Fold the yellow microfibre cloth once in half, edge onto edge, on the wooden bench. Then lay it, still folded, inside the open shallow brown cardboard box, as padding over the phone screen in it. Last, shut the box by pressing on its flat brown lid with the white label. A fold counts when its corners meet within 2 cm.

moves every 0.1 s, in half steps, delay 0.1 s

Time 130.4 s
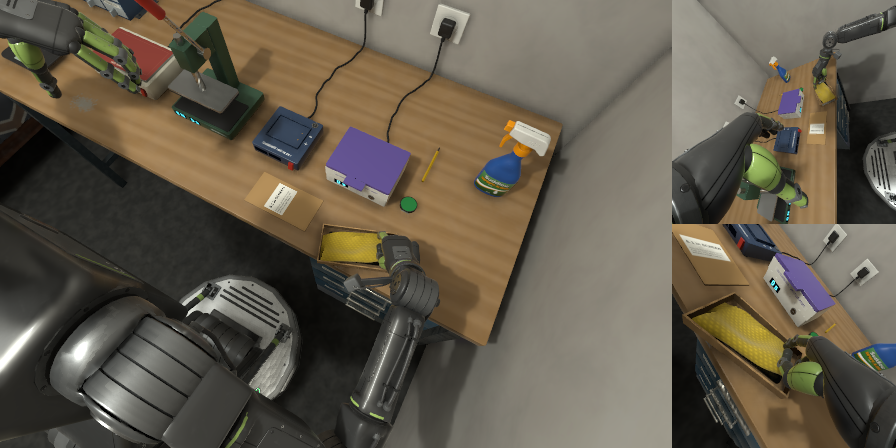C568 R529689302500600500503500600000t533578595i529610621m505540564r490538559l478538554e498649211 L408599346501600500401501490096t515512623i521394624m504394625r487393622l472396602e316578366

Ri500499501
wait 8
Ri500498500
hold
hold
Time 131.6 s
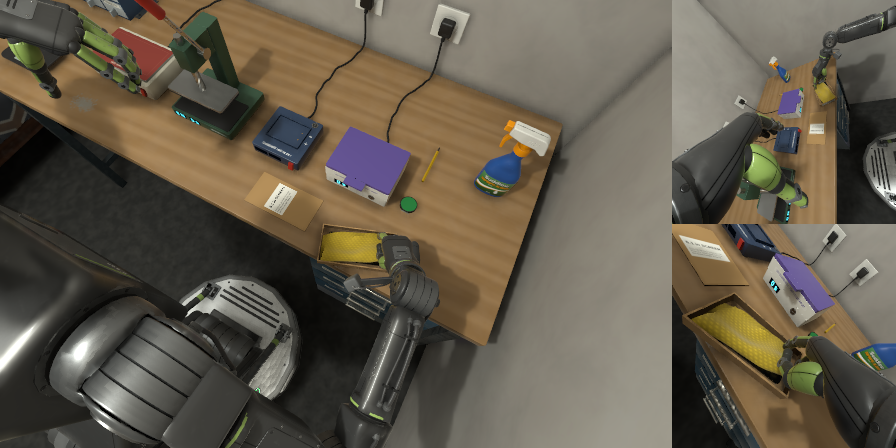C568 R529689302500600500504500600000t533578595i529610621m505540564r490538559l478538554e498650210 L408599345501600500401501490096t515512623i521394624m504394625r487393622l472396602e316578366

hold
hold
R499484498500502500500
R498468494500506500500i499500501
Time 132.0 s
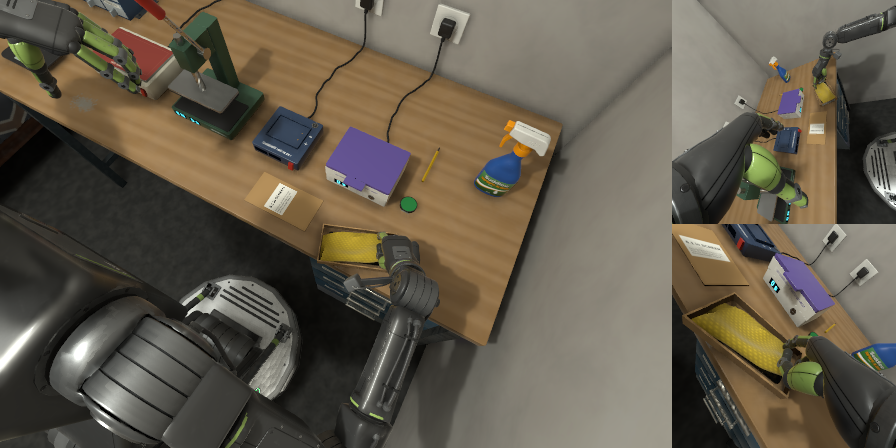C568 R529688302500600500504500600000t533578595i529609621m505540564r490538559l478538554e498650210 L408599345501600500401501490096t515512623i521394624m504394625r487393622l472396602e316578366

R500464485499514498500i500501500
R499466477500522500500
R499472475500522500500
R498478480500518500500
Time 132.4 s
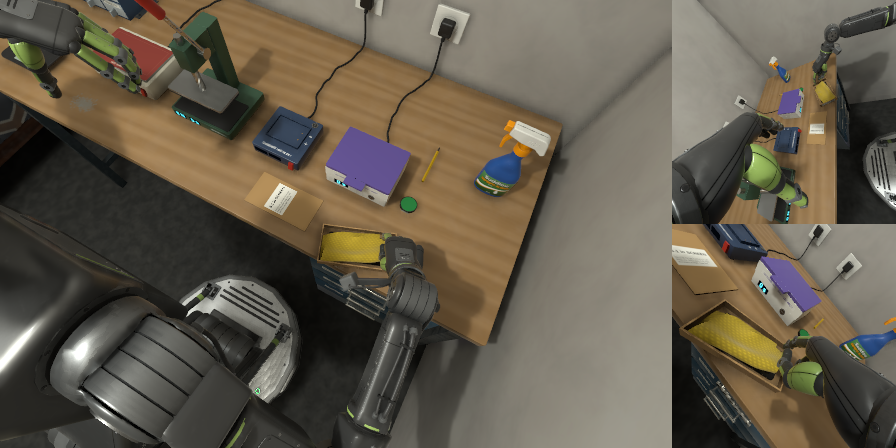C568 R529681297500600500518500598000t533578595i529610621m505540564r490538559l478538554e496648206 L408599345501600500401501490096t515512623i521394624m504394625r487393622l472396602e316578366

R499488490500510500500
R499496496
hold
hold
R495518506
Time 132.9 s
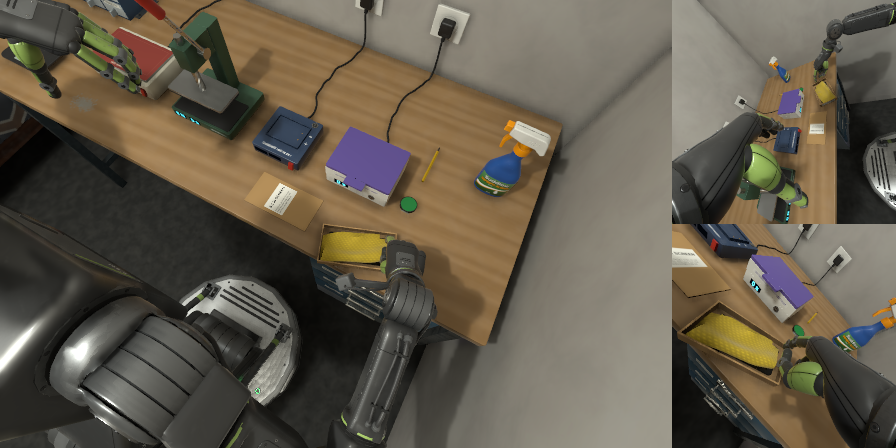C568 R529679296500600500522500598000t533578595i529610621m505540564r490538559l478538554e495648205 L408599345501600500401501490096t515512623i521394624m504394625r487393622l472396602e316578366

R495538510
R496538507e484520509
R497528503
R498520501
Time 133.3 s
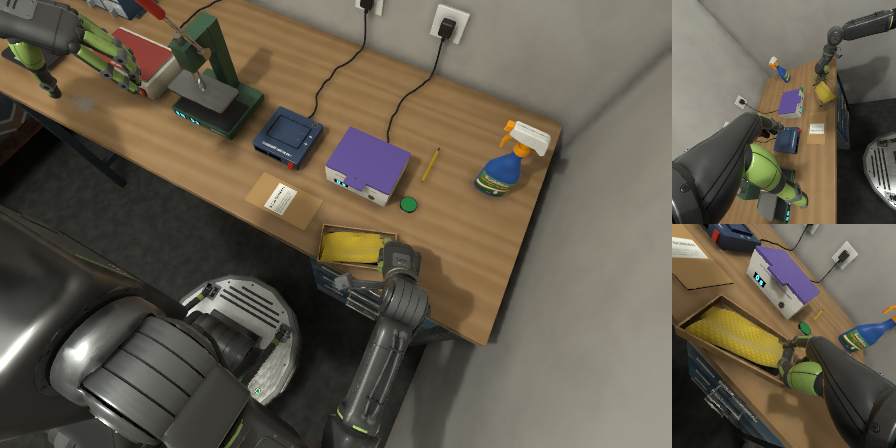C568 R528686297500600500522500598000t533578595i529610621m505540564r490538559l478538554e493651207 L408599345501600500401501490096t515512623i521394624m504394625r487393622l472396602e316578366

R498514501
R497508503500492500500
R494502508500486500500
R493498511500482500500
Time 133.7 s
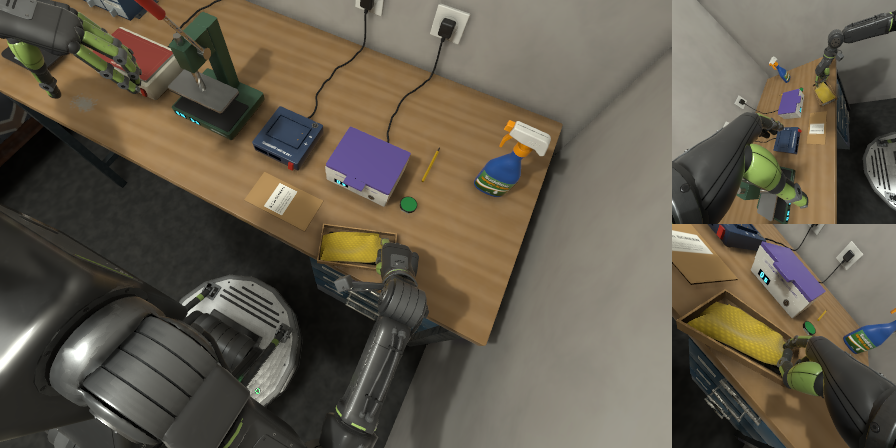C568 R528689298500600500518500598000t533578595i529610621m505540564r490538559l478538554e492652207 L408598345501600500401501490096t515512623i521394624m504394625r487393622l472396602e316578366

R495498510500482500500
hold
hold
hold
